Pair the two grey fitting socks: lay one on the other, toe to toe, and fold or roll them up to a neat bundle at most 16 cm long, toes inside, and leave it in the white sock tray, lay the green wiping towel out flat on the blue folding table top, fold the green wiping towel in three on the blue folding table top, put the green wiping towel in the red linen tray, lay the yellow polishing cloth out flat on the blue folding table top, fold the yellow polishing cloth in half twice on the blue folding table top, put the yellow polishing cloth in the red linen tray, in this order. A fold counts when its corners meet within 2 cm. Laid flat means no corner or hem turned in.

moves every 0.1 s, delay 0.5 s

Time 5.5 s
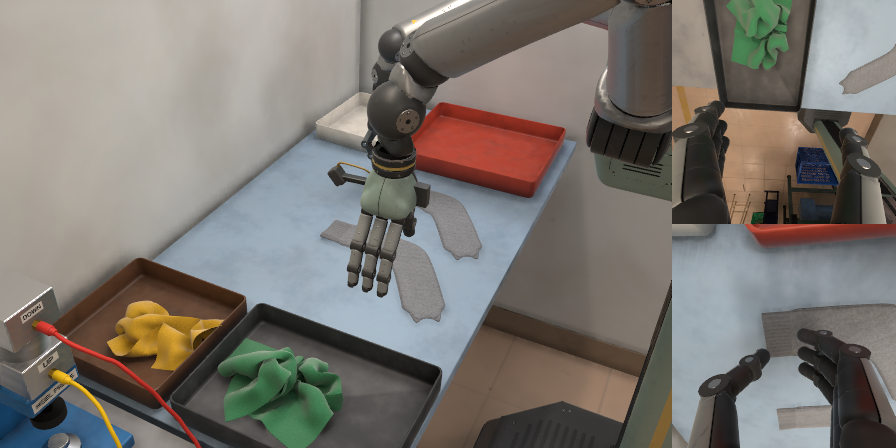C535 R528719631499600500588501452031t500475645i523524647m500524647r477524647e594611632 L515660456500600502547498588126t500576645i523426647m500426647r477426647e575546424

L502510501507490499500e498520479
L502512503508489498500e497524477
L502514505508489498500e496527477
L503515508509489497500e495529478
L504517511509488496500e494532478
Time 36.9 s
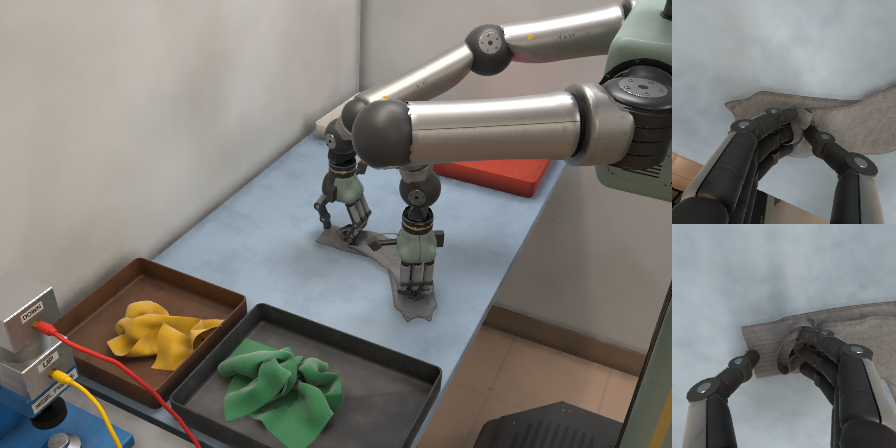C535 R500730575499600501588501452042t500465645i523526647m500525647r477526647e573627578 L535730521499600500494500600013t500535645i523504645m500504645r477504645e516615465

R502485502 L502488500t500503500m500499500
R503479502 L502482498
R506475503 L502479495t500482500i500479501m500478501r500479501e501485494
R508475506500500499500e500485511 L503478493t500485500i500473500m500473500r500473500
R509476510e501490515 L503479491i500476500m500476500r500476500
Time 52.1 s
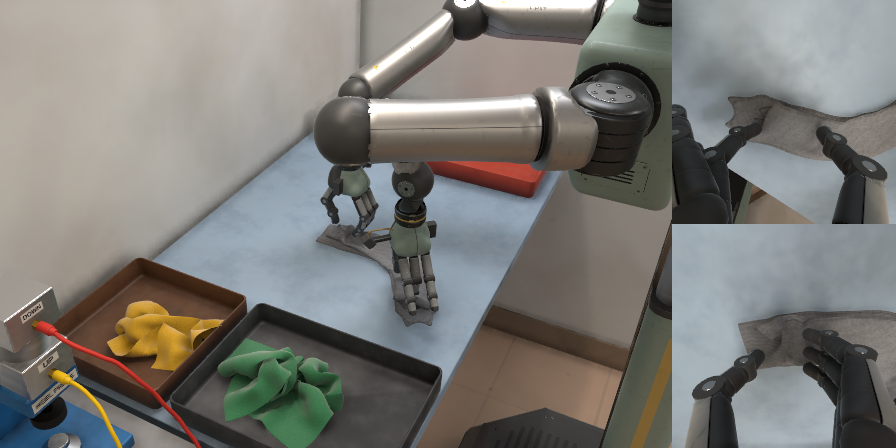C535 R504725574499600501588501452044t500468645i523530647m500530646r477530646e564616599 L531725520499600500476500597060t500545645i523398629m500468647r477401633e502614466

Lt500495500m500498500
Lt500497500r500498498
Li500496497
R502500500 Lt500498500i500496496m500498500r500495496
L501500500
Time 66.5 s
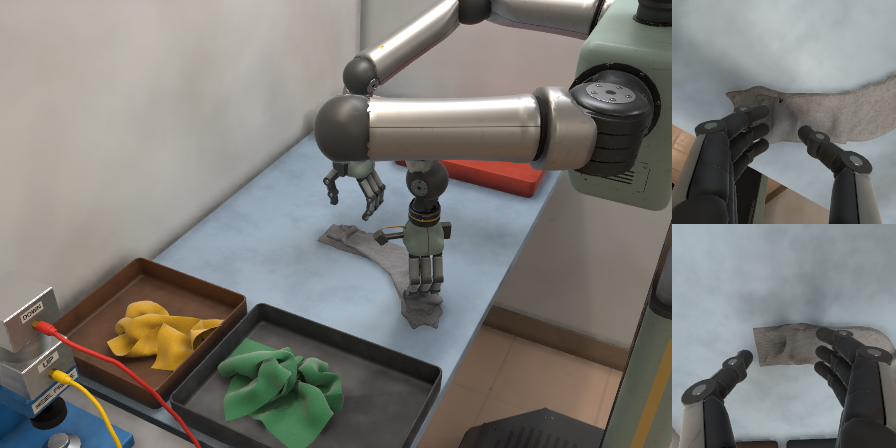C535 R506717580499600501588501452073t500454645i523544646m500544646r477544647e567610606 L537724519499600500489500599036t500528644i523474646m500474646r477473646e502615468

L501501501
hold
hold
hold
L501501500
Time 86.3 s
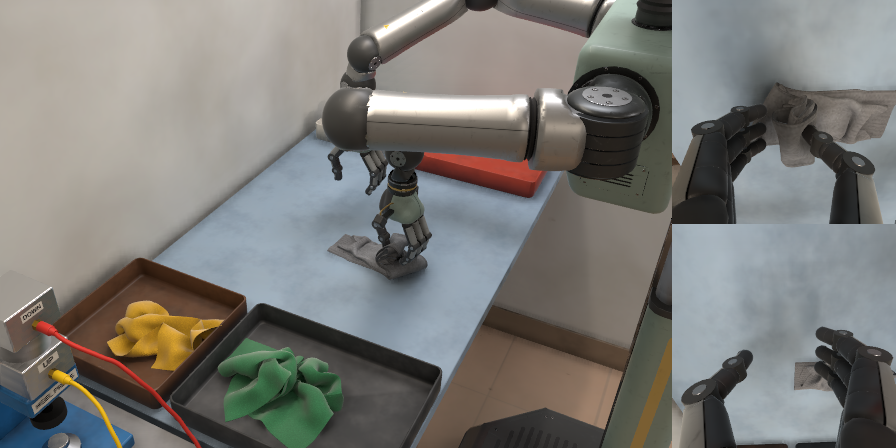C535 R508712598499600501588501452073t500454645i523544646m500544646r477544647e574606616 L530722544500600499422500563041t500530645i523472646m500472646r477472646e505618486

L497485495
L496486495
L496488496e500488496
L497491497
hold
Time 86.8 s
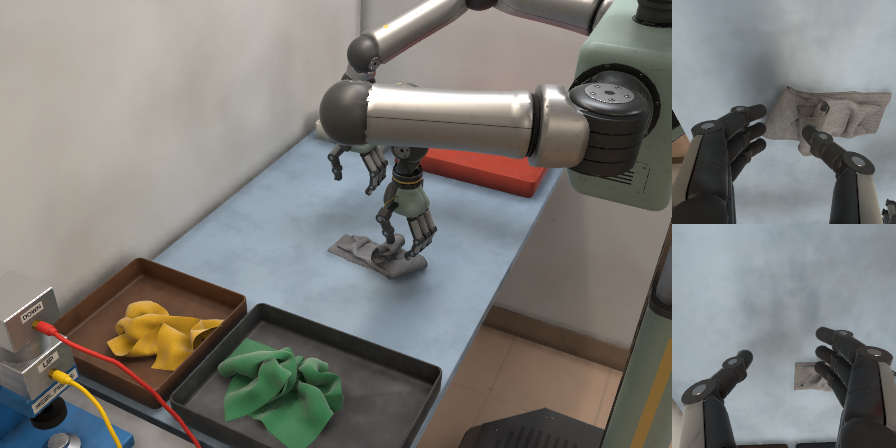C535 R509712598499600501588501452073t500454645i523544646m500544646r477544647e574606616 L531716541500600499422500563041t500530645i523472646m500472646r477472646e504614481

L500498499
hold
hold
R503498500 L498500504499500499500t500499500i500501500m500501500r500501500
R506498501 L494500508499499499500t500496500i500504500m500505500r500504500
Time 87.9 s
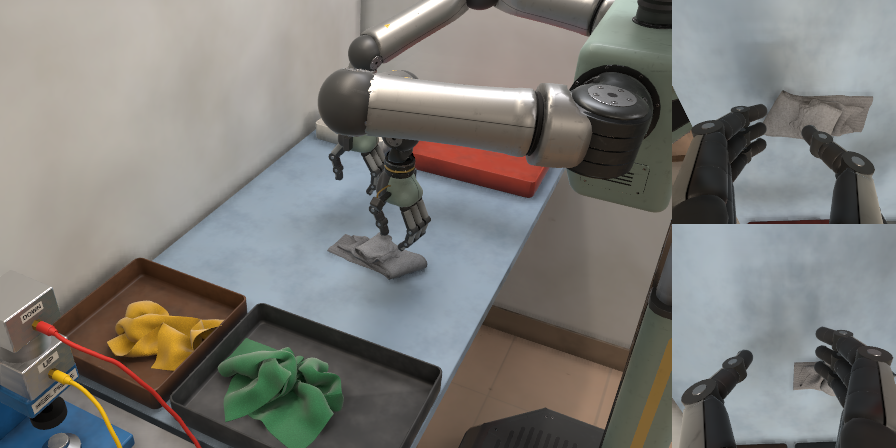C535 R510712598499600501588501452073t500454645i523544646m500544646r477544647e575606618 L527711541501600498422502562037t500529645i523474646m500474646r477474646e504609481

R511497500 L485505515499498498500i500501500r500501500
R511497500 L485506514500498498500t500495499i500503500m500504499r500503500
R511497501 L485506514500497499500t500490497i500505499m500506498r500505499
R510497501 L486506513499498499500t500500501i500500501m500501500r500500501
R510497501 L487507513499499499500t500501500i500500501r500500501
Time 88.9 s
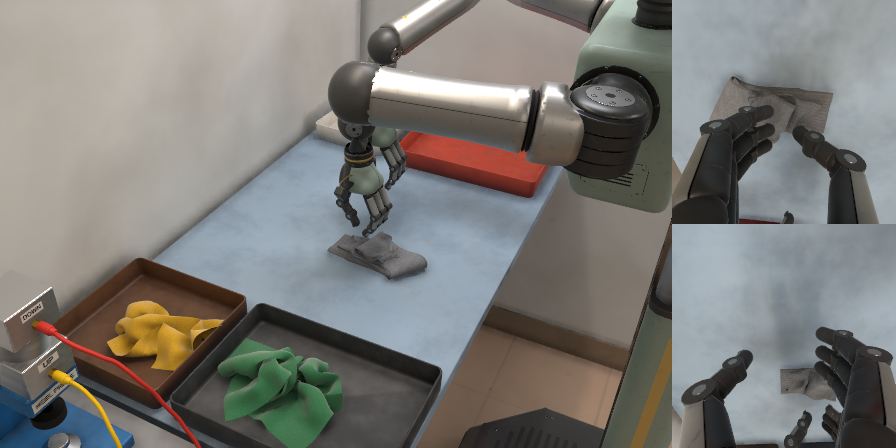C535 R521709600499600501588501452073t500454645i523544646m500544646r477544647e582603627 L510716558508600494418510556020t500519644i523479646m500482646r477479646e508614497

R510497501 L497519504499500499500
R510497500 L499519501
R508497499 L501516499
R506497500 L501511498
R504498499
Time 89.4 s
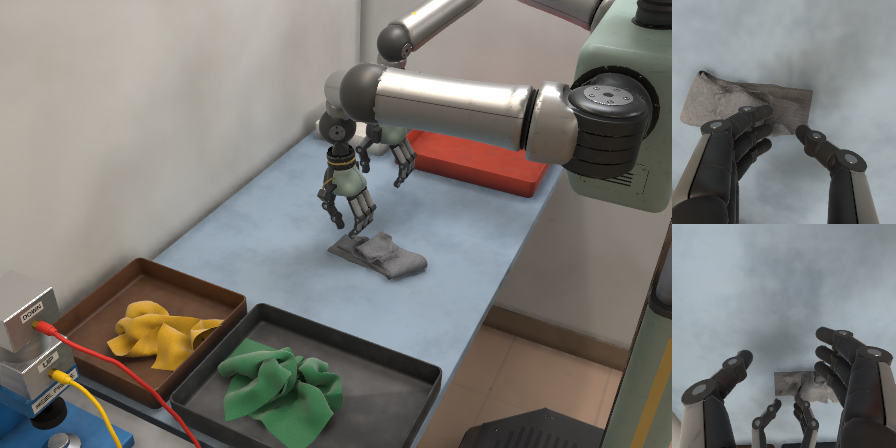C535 R526708601499600501588501452073t500454645i523544646m500544646r477544647e586602630 L502724565511599491418514555026t500523645i523479647m500479646r477479647e513620508

R502499499 L501501499
hold
hold
hold
Lt500501500
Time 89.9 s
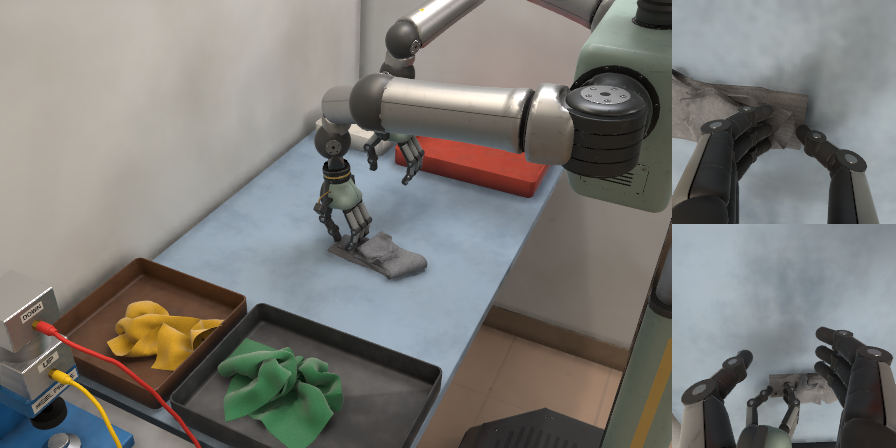C535 R530707601499600501588501452073t500454645i523544646m500544646r477544647e588601632 L502731565512599491418515555025t500522645i523479647m500479646r477479647e515625510

L502501499
hold
L502501498
Lt500502501
L501502498
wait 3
Lt500498501i500504500m500503500r500504500
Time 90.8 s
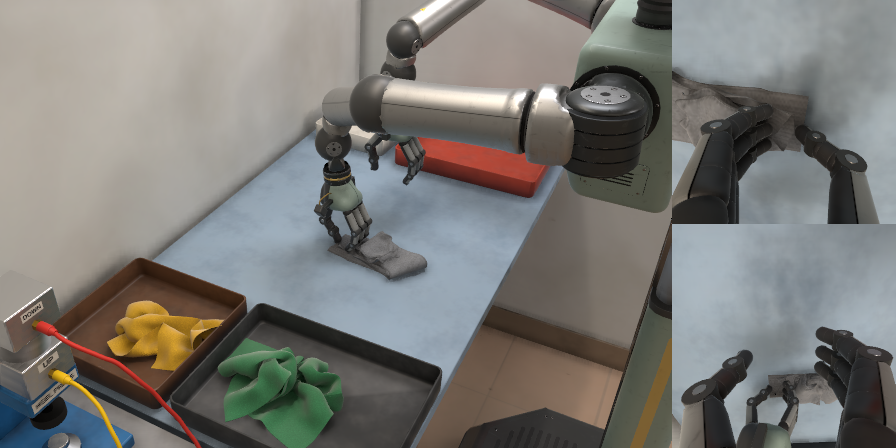C535 R530707601499600501588501452073t500454645i523544646m500544646r477544647e588601632 L502732565511599491418514555025t500522644i523479647m500479646r477479647e515625510

Lt500497501i500506500m500505500r500506500
Lt500496501
Lt500496500i500506499m500505500r500506499
Lt500496500i500506499m500505500r500506499
Lt500496501i500506500m500505500r500506500
Li500505500m500505500
L502501499t500497501i500505500m500505500r500504500
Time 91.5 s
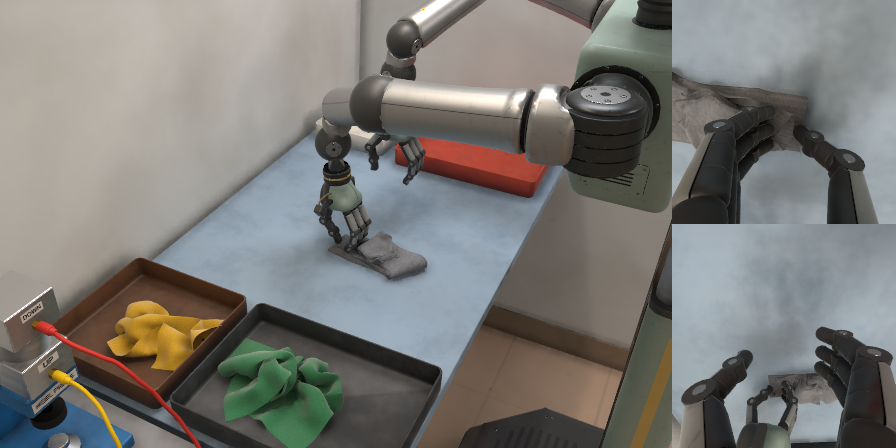C535 R530707601499600501588501452073t500454645i523544646m500544646r477544647e588601632 L502732565511599491418514555018t500518645i523483647m500483646r477483647e515625510

L502502499t500496501i500505500m500505500r500505500
L502502498t500496500i500505500m500505500r500505500
Lt500496500i500505500m500505500r500505500
Lt500495500i500506500m500506500r500506500
Lt500499500i500506500m500507499r500506500
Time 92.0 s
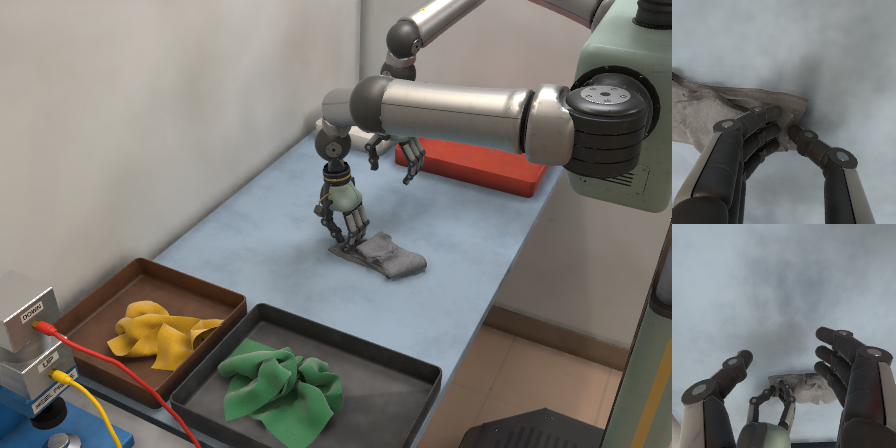C535 R530707601499600501588501452073t500454645i523544646m500544646r477544647e588601632 L502732565511599491418514555006t500512645i523491647m500489647r477490647e516625510

Lt500497499i500502499m500504498r500502499
Lt500491497i500504498m500508497r500505498
Lt500486494i500506497m500510496r500507497
Lt500485493i500507497m500511496r500507497
Lm500512495
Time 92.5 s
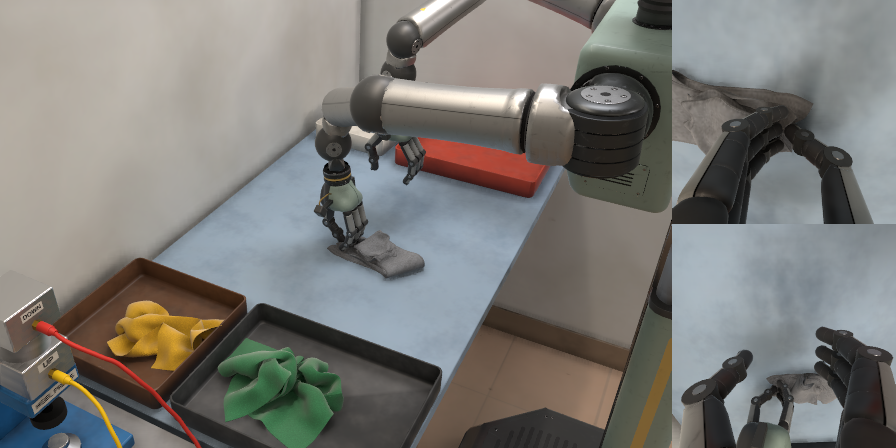C535 R530707601499600501588501452073t500454645i523544646m500544646r477544647e588601632 L502732565511599491418514555000t500510646i523497647m500492648r477496648e516625510

hold
hold
L501497498i500502499
L502495498501500501500
L503492498502500502500
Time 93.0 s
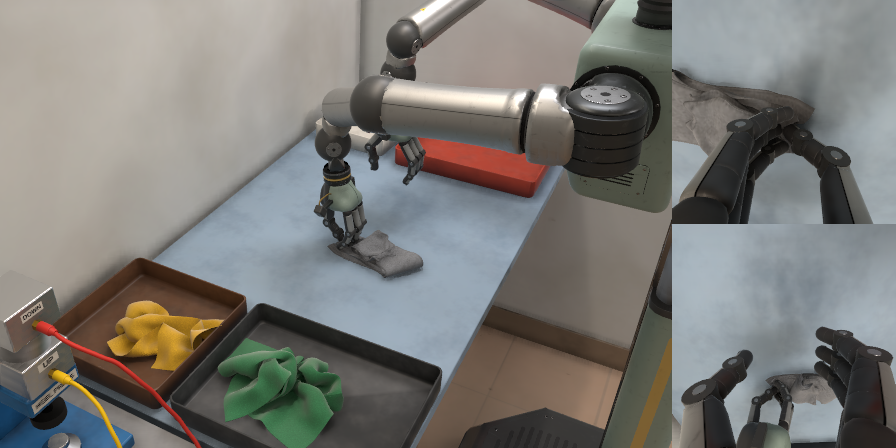C535 R530707601499600501588501452073t500454645i523544646m500544646r477544647e588601632 L502732565511599491418514555000t500508645i523503645m500491648r477502645e516625510

L503488498502500503500
L503486497502500503500
L504486496502500502500
L505486496502499502500
L505487496501500503500
L506487496502500503500
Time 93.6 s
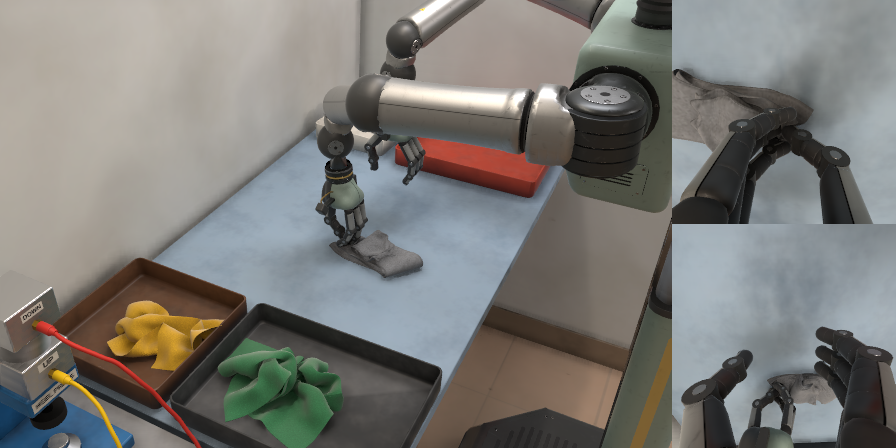C535 R530707601499600501588501452073t500454645i523544646m500544646r477544647e588601632 L503728565508599493418510556000t500507645i523504644m500490648r477503644e513623507

L507486495502500502500
L508488494502500502500
L508490494501500502500
L507491495501500502500
L506494496
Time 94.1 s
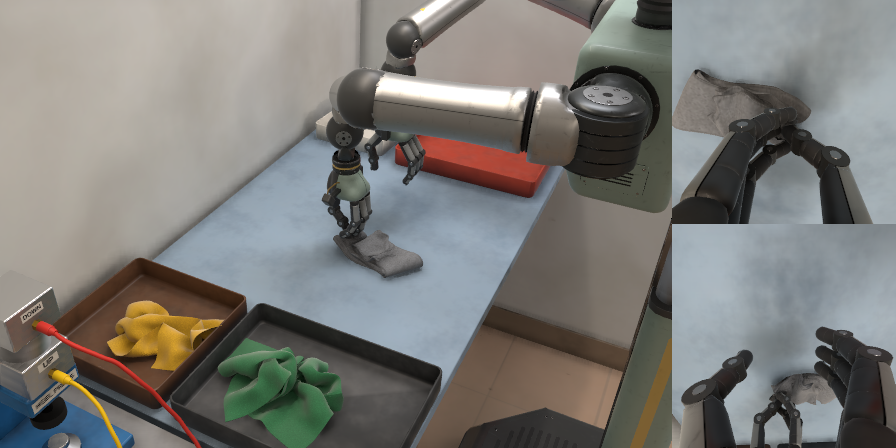C535 R530707601499600501588501452073t500454645i523544646m500544646r477544647e588601632 L505721563503600497417504555000t500507645i523504644m500490648r477503644e510618500

L504497497
hold
hold
hold
L503497498501500501500
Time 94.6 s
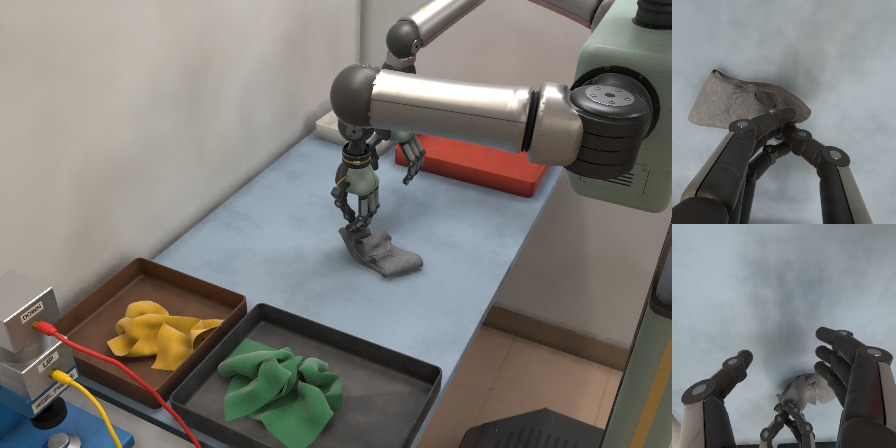C535 R530707601499600501588501452073t500454645i523544646m500544646r477544647e588601632 L508717561500600499417501556000t500507645i523504644m500490648r477503644e508614495

L505494497502500503500
L508491495502500504500
L510489493503501504500
L511489492503501504500
L511490491503501505500
L512493491504501505500
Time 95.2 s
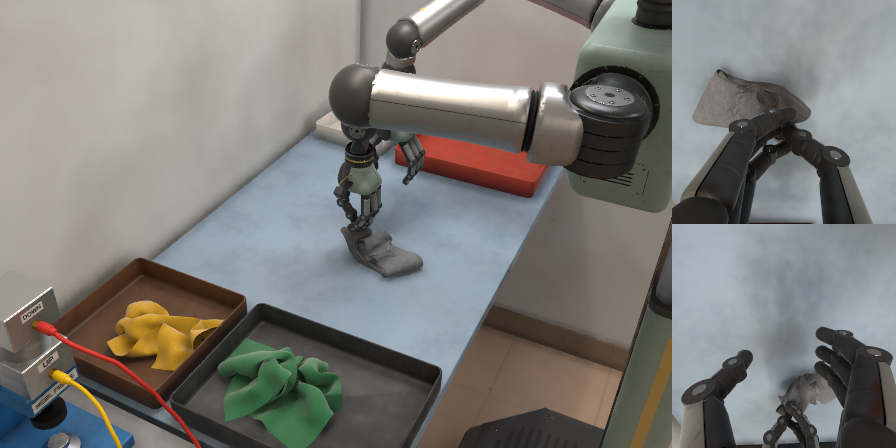C535 R530707601499600501588501452073t500454645i523544646m500544646r477544647e588601632 L509716561498600500417498555000t500507645i523504644m500490648r477503644e507614494

L513495490504501505500
L514497490503501505500
L514499490503501506500
L515502491504501505500
L515504491504501505500
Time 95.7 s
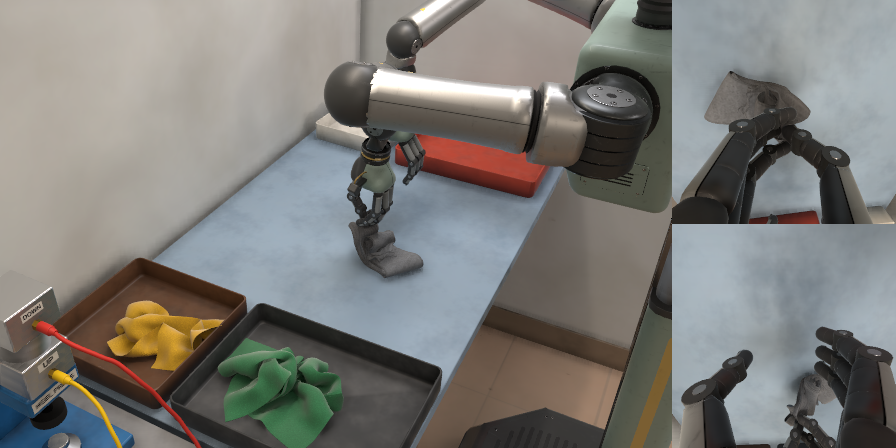C535 R530707601499600501588501452073t500454645i523544646m500544646r477544647e588601632 L515711556489599508419487557000t500507645i523504644m500490648r477503644e505611487

L514505491503501505500
L514505491503501505500e500502503
L514506491503501505500
L513507492504502505500
L512508491504502506500
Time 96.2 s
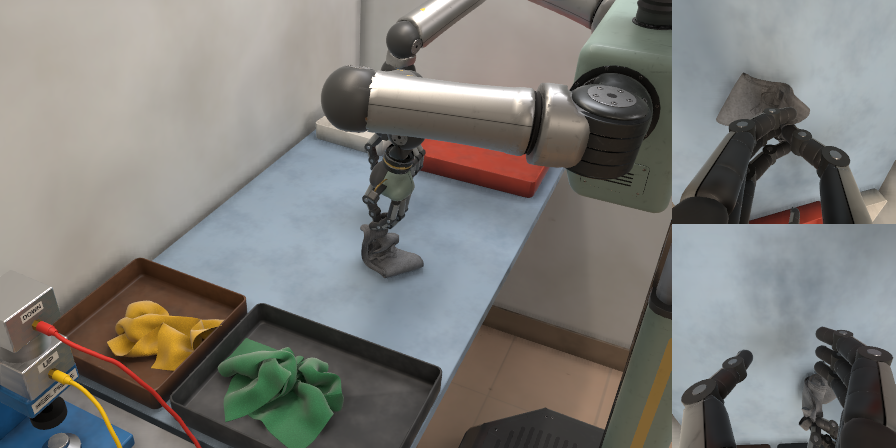C535 R530707601499600501588501452073t500454645i523544646m500544646r477544647e588601632 L522711552480597514421476557000t500507645i523504644m500490648r477503644e504611484

L511508492505501506500
L511510493505501506500
L510511494504501506500
L509512494504501506500
L508512495504501505500
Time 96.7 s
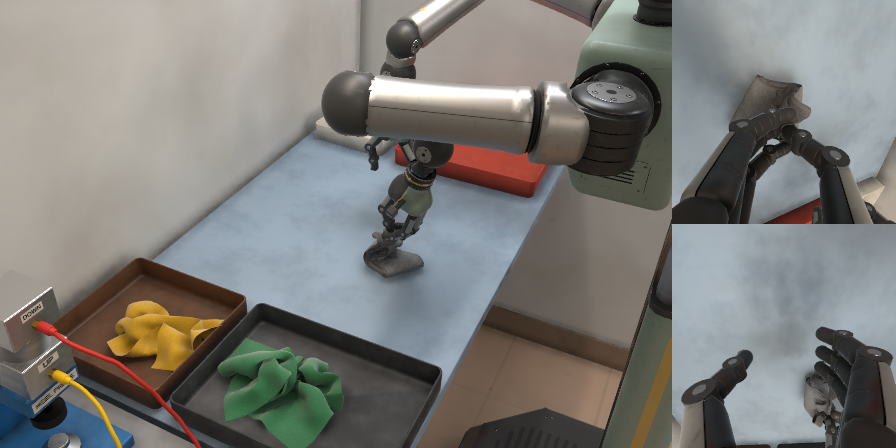C535 R530707601499600501588501452073t500454645i523544646m500544646r477544647e588601632 L528715547471593521426464557000t500507645i523504644m500490648r477503644e505614485

L507510496503501504500
L505508497502500503500e502508507
L503504498
L502500499
hold
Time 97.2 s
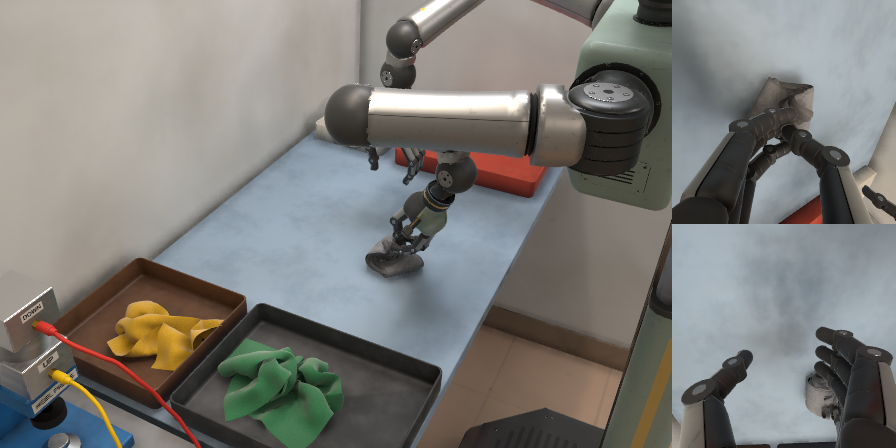C535 R530707601499600501588501452073t500454645i523544646m500544646r477544647e588601632 L532722544462588529431452555000t500507645i523504644m500490648r477503644e506621489

hold
hold
hold
L502500498
L503502497
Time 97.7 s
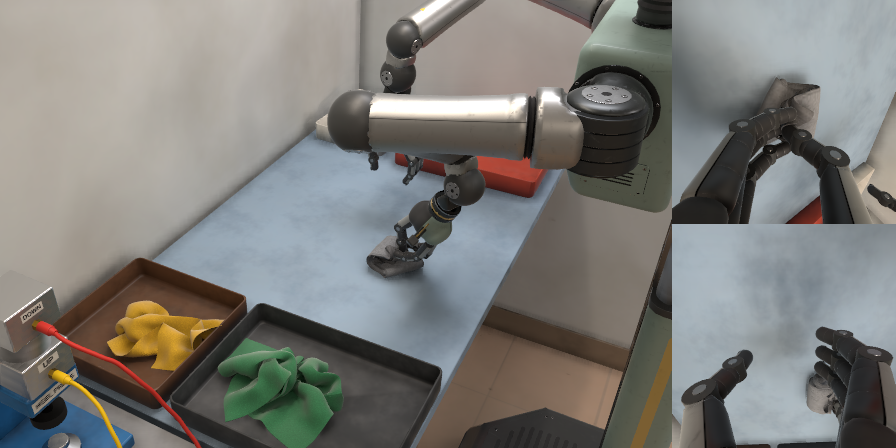C535 R530707601499600501588501452073t500454645i523544646m500544646r477544647e588601632 L534724544460586531432450554000t500507645i523504644m500490648r477503644e507623491

L504503496
L504503496
L504503497
L503502498
hold
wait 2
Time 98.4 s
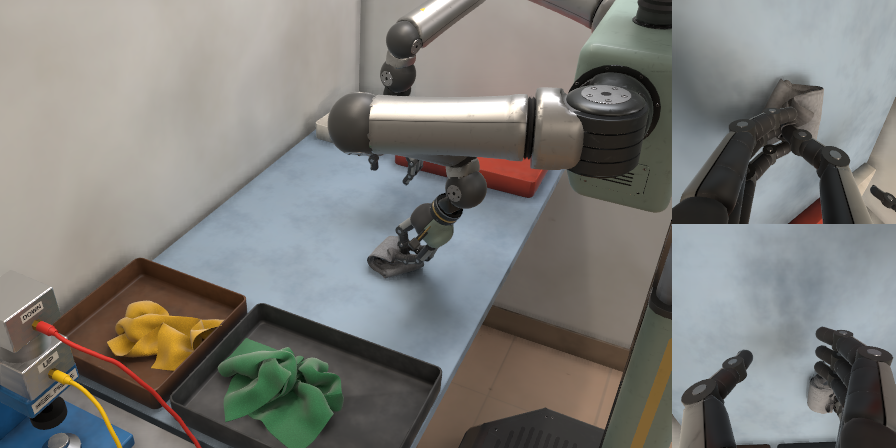C535 R530707601499600501588501452073t500454645i523544646m500544646r477544647e588601632 L535725542460586531432450554000t500507645i523504644m500490648r477503644e507625491

hold
Lt500495496i500493501m500507496r500494501
Lt500508500i500481503m500495498r500482503
Lt500517500i500475502m500488498r500478502
Lt500519501i500478502m500487499r500481502
Lt500514501r500486501
hold
Lt500502500r500496500
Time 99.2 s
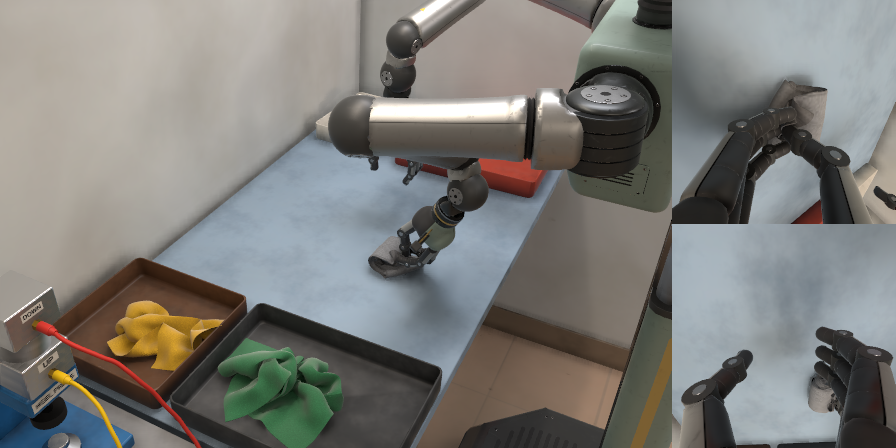C535 R530707601499600501588501452073t500454645i523544646m500544646r477544647e588601632 L535726542460586531432450554002t500509644i523495645m500489647r477494646e507625491

hold
hold
hold
hold
hold
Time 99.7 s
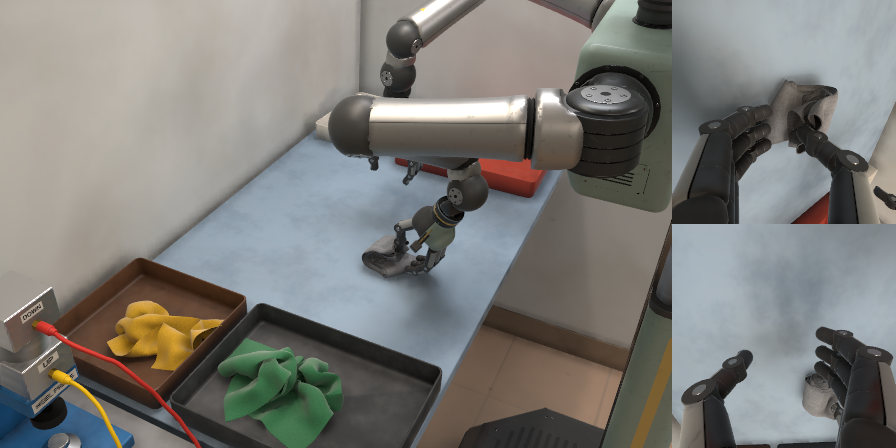C535 R530707601499600501588501452073t500454645i523544646m500544646r477544647e588601632 L535726542460586531432450554030t500525645i523477647m500477647r477477647e507625491

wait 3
L507497496
L512494492499500499500
L515489489498499497500e501488509
L516484485497499496500e502474514
L513479483496499496500e502466511
L509477482496499496500e501463503
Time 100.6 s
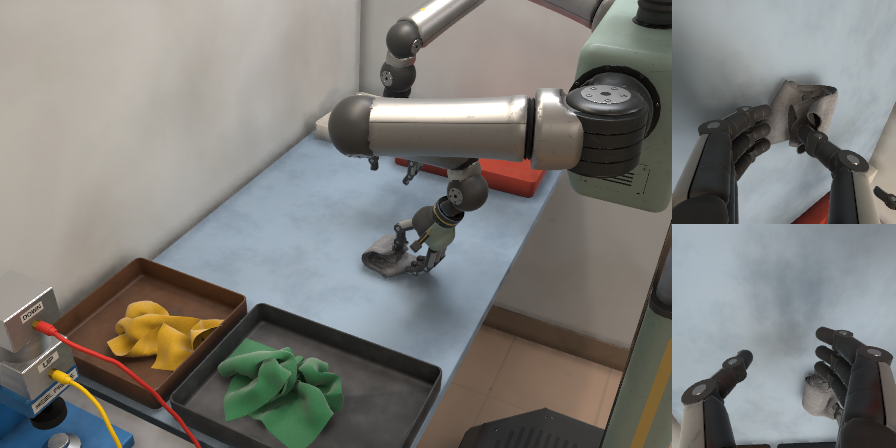C535 R530707601499600501588501452073t500454645i523544646m500544646r477544647e588601632 L536726541460586531432450554030t500524645i523477647m500477647r477477647e507625492

L504476480497499496500e498464489
L499477478496499495500
L493477479495498494500
L488479479495496492500
L487483478495496491500
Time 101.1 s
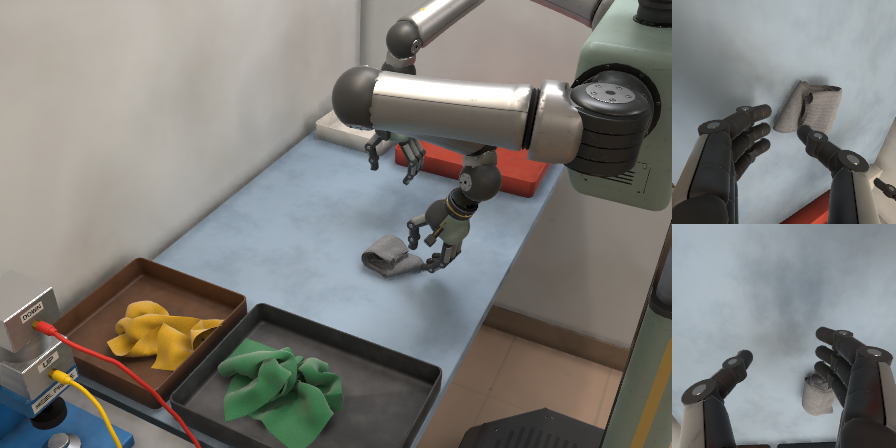C535 R530707601499600501588501452073t500454645i523544646m500544646r477544647e588601632 L542717534466590526429457555030t500524645i523477647m500477647r477477647e508612497

L486484477495497491500e495492439
L486486476495497492500
L485488476495496492500
L484489477494496492500
L484489477495497492500
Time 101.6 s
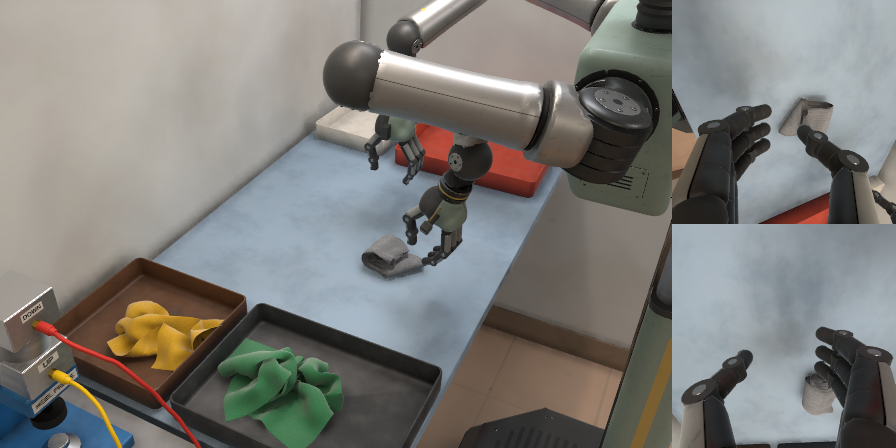C535 R530707601499600501588501452073t500454645i523544646m500544646r477544647e589602632 L538706522476596516421471555030t500524645i523477647m500477647r477477647e504599475

L483491477495497493500
L482493478495497493500
L485494482496498495500
L489495488497498497500
L495497494498499498500
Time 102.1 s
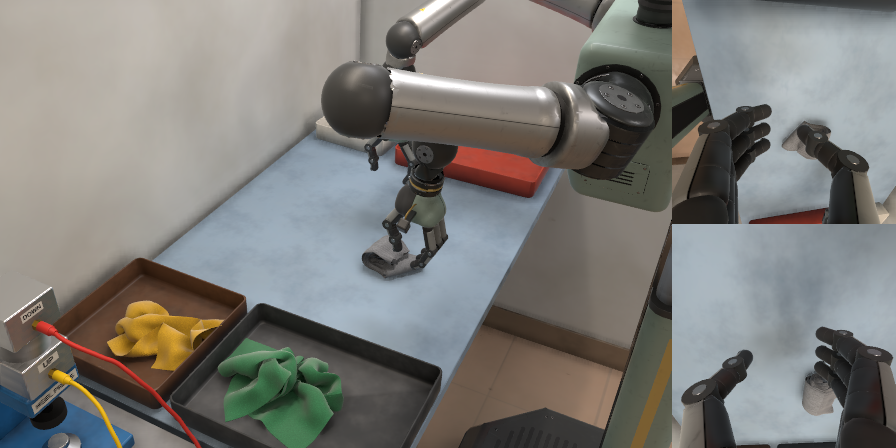C535 R530707601499600501588501452073t500454645i523544646m500544646r477544647e588601632 L529699509491599506415489552030t500524645i523477647m500477647r477477647e506596447

hold
hold
hold
hold
R501500495500501500500t500498500i500502500m500502500r500502500
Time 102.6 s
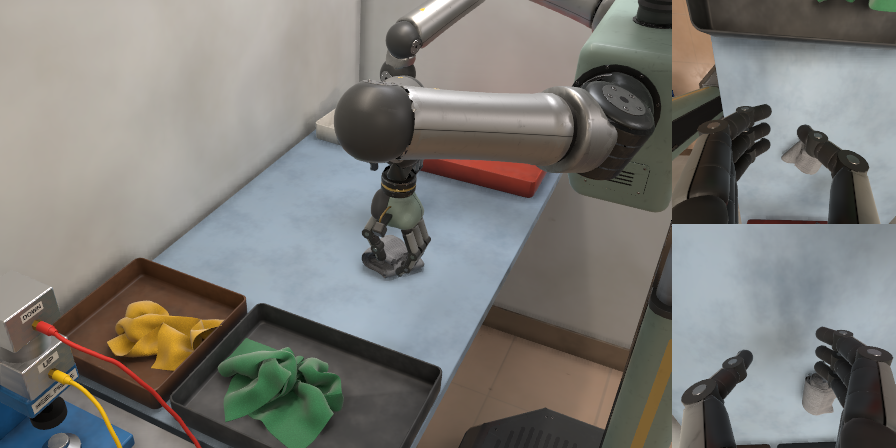C535 R530707601499600501588501452073t500454645i523544646m500544646r477544647e588601632 L522696501500600500413500549030t500524645i523477647m500477647r477477647e509596436

R500500489500502500500t500495500i500506500m500505500r500506500
R500500482500504500500t500491500i500509500m500509500r500509500
R500500478500506500500t500489500i500511500m500511500r500511500
R499501475500506500500t500488500i500512500m500512500r500512499
R499500474499506500500t500487500i500512500m500512500r500512499
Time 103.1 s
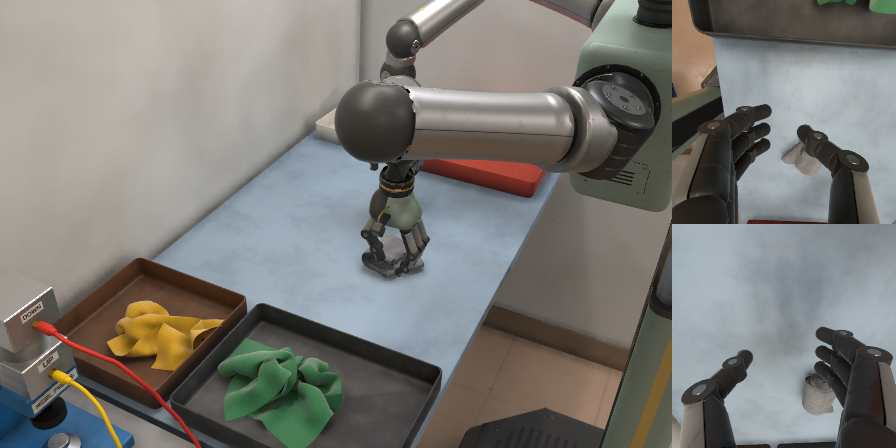C535 R530707600499600501587501451073t500454645i523544646m500545646r477544647e588601632 L522696501500600499413500549030t500524645i523477647m500477647r477477647e509596436

R498500475499506500500t500487500i500512500m500511500r500512500
R499501476500506500500t500488500i500511500m500511500r500512500
R499502476500506500500t500491500i500508500m500508500
R499502475500506500500t500494499
R499503475500507500500
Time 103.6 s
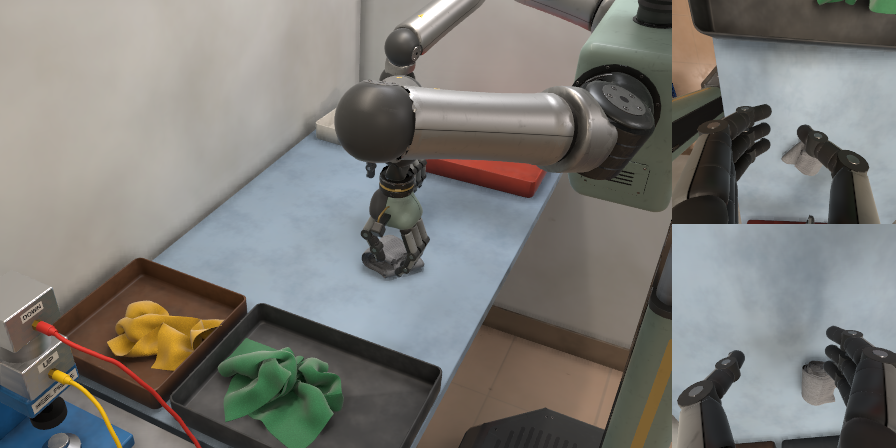C535 R529707588499600501582501443101t500440645i523559647m500559647r477559647e583603627 L522696501500600499413500549030t500524645i523477647m500477647r477477647e509596436

R500504474500507500500
R500504476500506500500t500499500
R499504477500506501500
R499504477500507501500
R500506476499506500500
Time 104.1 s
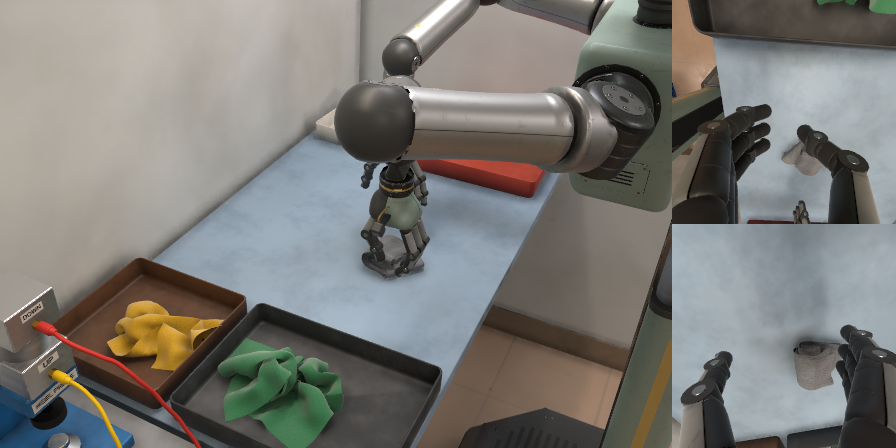C535 R527709574500600501575501434125t500428645i523571647m500571646r477571647e576606620 L522696501500600499413500549030t500524645i523477647m500477647r477477647e509596436

R500508477499504500500e491506482
R500511479500503500500 Le501499501
R500514481500502500500
R500516482500502501500
R502521489500502500500
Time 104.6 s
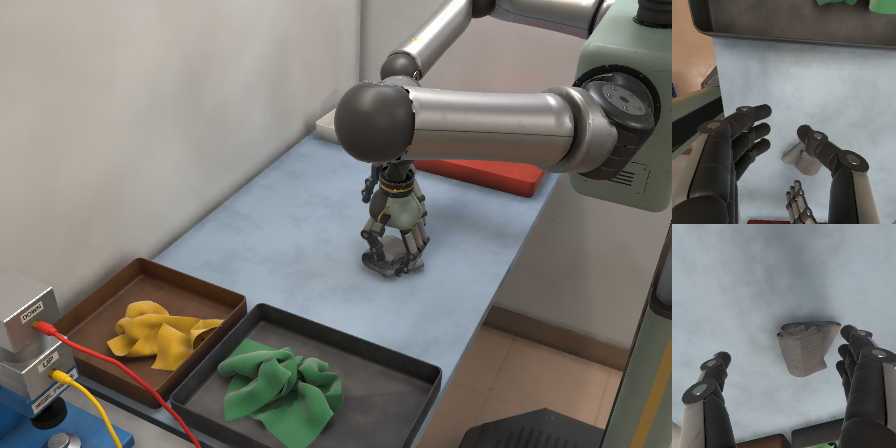C535 R526712561500600501566501425126t500427645i523571647m500571647r477571647e570611612 L522696501500600499413500549030t500524645i523477647m500477647r477477647e509596436

R501523495
R501524499
R501523501
R501518501
R501513501
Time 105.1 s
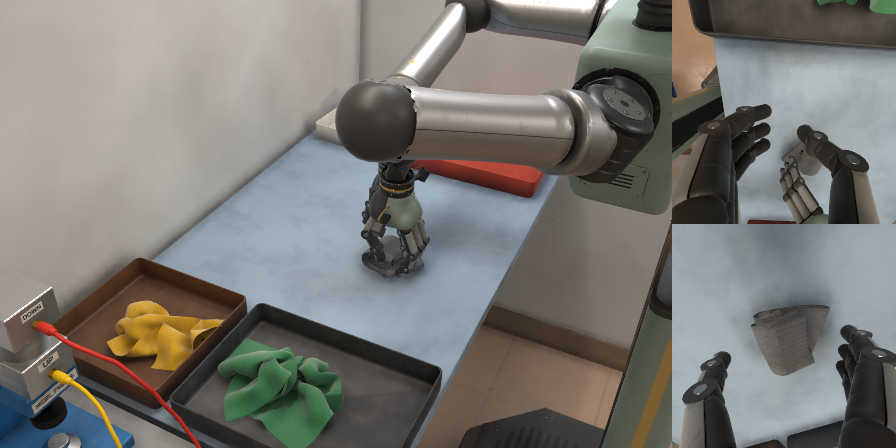C535 R526721551500600501562501422126t500427645i523571647m500571647r477571647e566616603 L522697500500600499413500549030t500524645i523477647m500477647r477477647e510596436

R501507501
hold
hold
hold
hold
